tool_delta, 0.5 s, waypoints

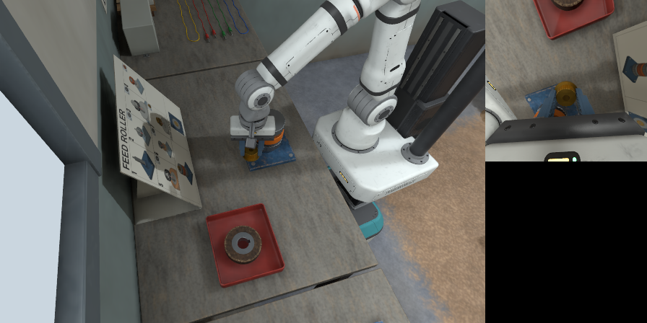R 31 674 502, 0 100 0, -100 0 -1, 37. Base. Camera 806, 1 82 57, 100 -1 0

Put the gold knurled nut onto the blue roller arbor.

R437469443500499381490
